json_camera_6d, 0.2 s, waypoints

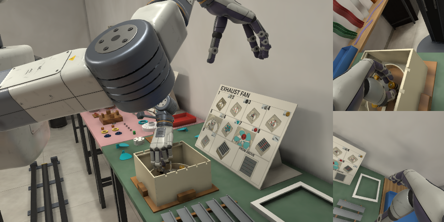R 160 -129 669, 8 95 29, 98 -13 14, 96, tips 15 -12 123, 21 106 124, 4 106 125, -13 107 122, -28 104 102. L -17 195 1021, 17 96 25, 31 -29 91, 21, tips 14 -29 124, 24 -65 125, 7 -65 125, -10 -40 62, -21 -39 56. Base. Camera 1346, -8 -95 -29
{"right": {"position": [0.160, -0.129, 0.669], "rotation": [-0.174, -0.276, 0.945, 0.981, -0.128, 0.143], "gripper": 0.096, "thumb": [0.015, -0.012, 0.123], "index": [0.021, 0.106, 0.124], "middle": [0.004, 0.106, 0.125], "ring": [-0.013, 0.107, 0.122], "little": [-0.028, 0.104, 0.102]}, "left": {"position": [-0.017, 0.195, 1.021], "rotation": [-0.936, 0.074, 0.344, 0.311, -0.286, 0.906], "gripper": 0.021, "thumb": [0.014, -0.029, 0.124], "index": [0.024, -0.065, 0.125], "middle": [0.007, -0.065, 0.125], "ring": [-0.010, -0.040, 0.062], "little": [-0.021, -0.039, 0.056]}, "base": [0.000, 0.000, 0.000]}

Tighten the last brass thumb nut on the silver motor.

{"right": {"position": [0.160, -0.129, 0.669], "rotation": [-0.174, -0.276, 0.945, 0.981, -0.129, 0.143], "gripper": 0.096, "thumb": [0.015, -0.012, 0.123], "index": [0.021, 0.106, 0.124], "middle": [0.004, 0.106, 0.125], "ring": [-0.013, 0.107, 0.122], "little": [-0.028, 0.104, 0.102]}, "left": {"position": [-0.019, 0.195, 1.021], "rotation": [-0.892, 0.365, -0.265, -0.359, -0.218, 0.907], "gripper": 0.022, "thumb": [0.015, -0.028, 0.124], "index": [0.024, -0.065, 0.125], "middle": [0.007, -0.065, 0.125], "ring": [-0.010, -0.040, 0.064], "little": [-0.021, -0.039, 0.059]}, "base": [0.000, 0.000, 0.000]}
